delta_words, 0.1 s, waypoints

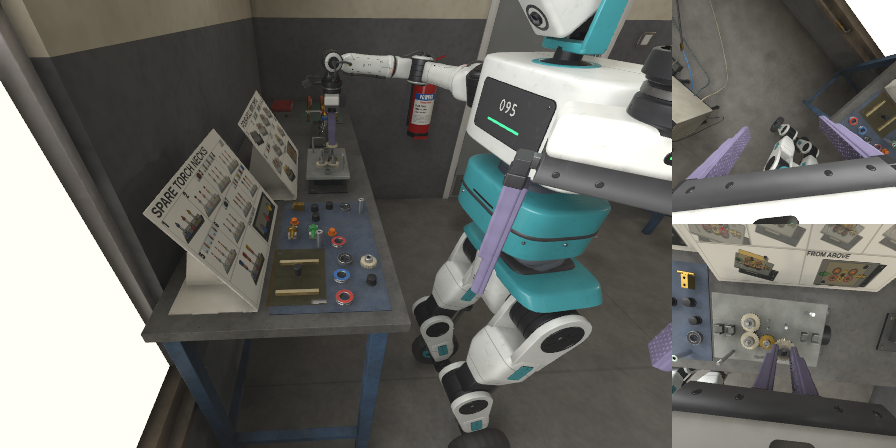R -12 405 1082, 0 100 0, -1 0 100, 21. L 205 219 173, 0 100 0, -84 0 55, 128. Base. Camera 542, 0 59 81, 100 -1 0

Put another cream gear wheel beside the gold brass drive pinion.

R down 10 close 6 L away 1 tipaway 0 B500500500
